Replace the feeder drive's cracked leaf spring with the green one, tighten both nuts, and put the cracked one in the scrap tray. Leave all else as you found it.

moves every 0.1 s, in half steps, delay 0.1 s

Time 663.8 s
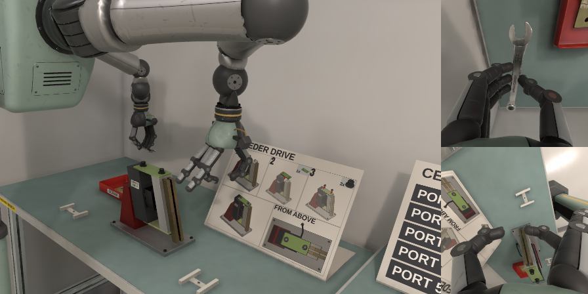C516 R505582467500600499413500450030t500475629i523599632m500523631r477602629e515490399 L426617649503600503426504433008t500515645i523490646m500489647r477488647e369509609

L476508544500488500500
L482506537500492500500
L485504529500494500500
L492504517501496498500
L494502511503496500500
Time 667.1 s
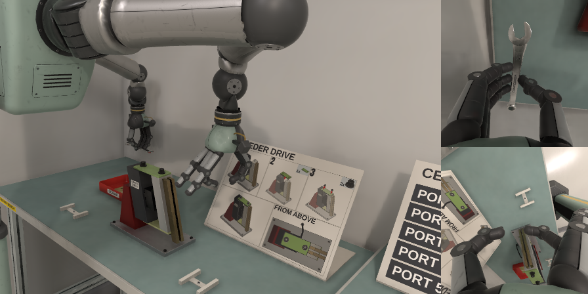C516 R505585467500600499413500450030t500475629i523599632m500523631r477602629e515492399 L420622662503600504435505424008t500515645i523489646m500489646r477489646e375515607

R498506499e502508504 L498504496e510512500
R498508499e502508504 L500506497e510512497
R498508499e502506504 L497506498e510512500
R498508499e502508504 L498506499e510510497
R498506499e502508504 L497506498e508512499
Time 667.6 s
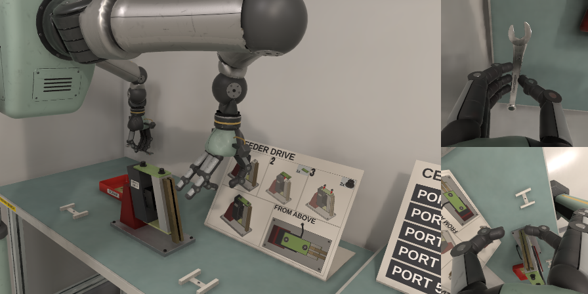C516 R505587467500600499413500450030t500475629i523599632m500523631r477602629e515494399 L420624661503600504435505424008t500515645i523489646m500489646r477489646e375517607

R498508499e499506504 L498506496e508514499
R498508499e502508504 L497508498e508514499
R498508499e502508504 L498508499e510512497
R497508498e502508504 L498506499e510514500
R498510499 L497506498
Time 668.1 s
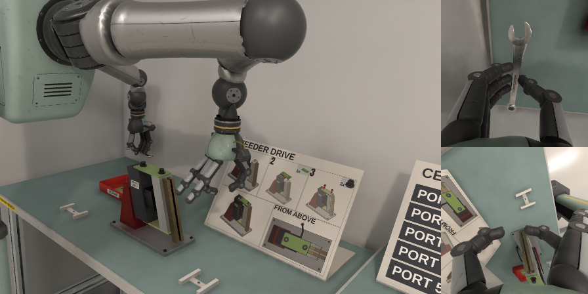C516 R505589467500600499413500450030t500475629i523599632m500523631r477602629e515497399 L420627661503600504435505424008t500515645i523489646m500489646r477489646e376520607

R498510499e502510504 L497508498e508514499
R498508499e502512504 L498508496e510514500
R498508499e500512503 L498508496e508514499
R498510499e502508504 L498508499e508514499
R498510499e502508504 L498510499e510514497
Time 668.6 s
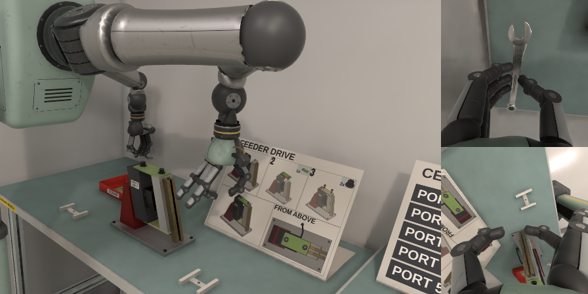C516 R505592467500600499413500450030t500475629i523599632m500523631r477602629e515500399 L420630661503600504435505424008t500515645i523489646m500489646r477489646e375523607

R498508499e502510504 L498508499e510514497
R498508499e502510504 L497508498e508514499
R497510498e502510504 L497510498e507514498
R497510498e502508504 L497508498e508514499
R498510499e502508504 L498506496e508514499
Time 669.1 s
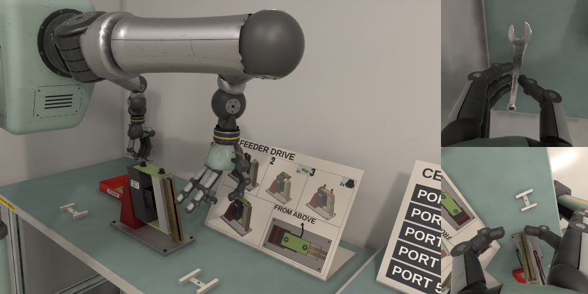C516 R505595467500600499413500450030t500475629i523599632m500523631r477602629e515503399 L420633662503600504435505424008t500515645i523489646m500489646r477489646e375526607

R498508499e502508504 L498508496e508514499
R498508499e499508504 L497508498e508514499
R498508499e502508504 L498506499e508512499
R498508499e502508504 L498506499e508512499
R498508499e502508504 L497506498e508514499
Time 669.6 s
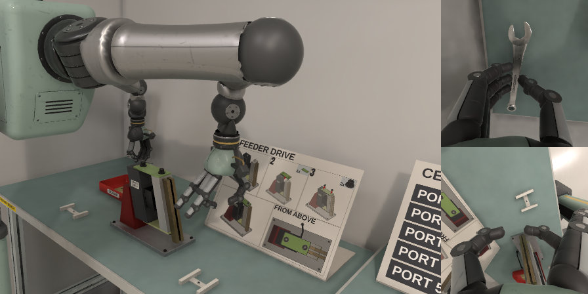C516 R505598467500600499413500450030t500475629i523599632m500523631r477602629e515505399 L420635661503600504435505424008t500515645i523489646m500489646r477489646e375529607

R498508499e502508504 L497506498e508514499
R498508499e502508504 L497506498e510512500
R498506499e502506504 L500506497e510512500
R498506499 L500506497
R498506499e502506504 L497506498e508510499
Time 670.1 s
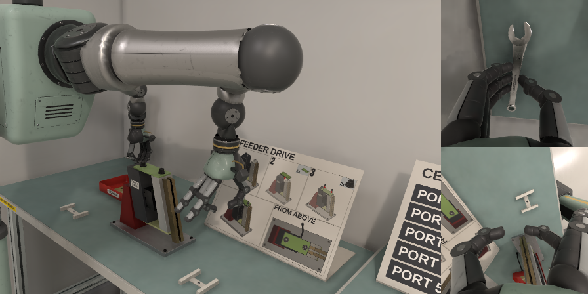C516 R505600467500600499413500450030t500475629i523599632m500523631r477602629e515508399 L420638661503600504435505424008t500515645i523489646m500489646r477489646e375531607

R498506499e502508504 L497504498e510510500
R497506498e500506503 L498504499e510510497
R498504499e502504504 L498504499e510508497
R498504499e502504504 Le508508499
R498504499e502504504 L498502496e507510501
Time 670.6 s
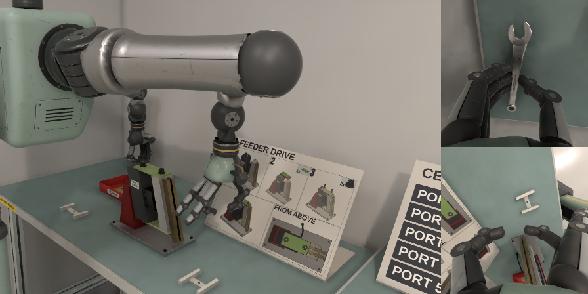C516 R505602467500600499413500450030t500475629i523599632m500523631r477602629e515510399 L420640662503600504435505424008t500515645i523489646m500489646r477489646e376533607

R498502499
R498502499 L497502498
R498502499e502502504 L498500499e510506497
hold
Re500502503 L498500499e510506497
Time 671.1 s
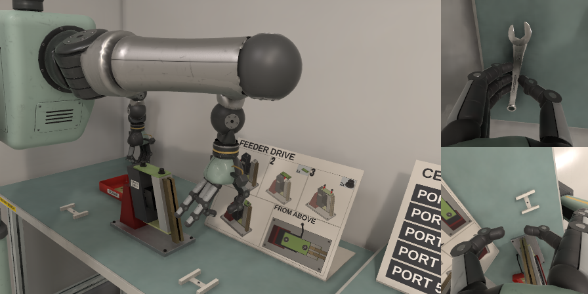C516 R505603467500600499413500450030t500475629i523599632m500523631r477602629e515511399 L420641661503600504435505424008t500515645i523489646m500489646r477489646e375534607

R498500499
hold
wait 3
L498500496
L498502496
L497504498
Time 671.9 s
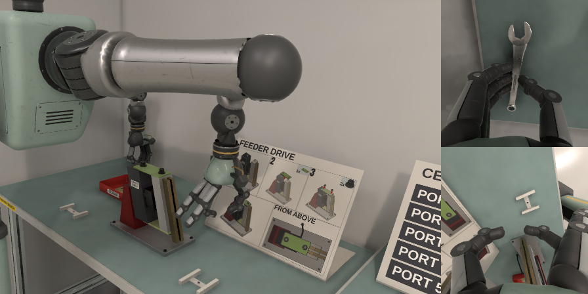C516 R505603467500600499413500450030t500475629i523599632m500523631r477602629e515511399 L420641661503600504435505424008t500515645i523489646m500489646r477489646e375534607

L498504499
L498504499
L498504499
L498504499
L498504499
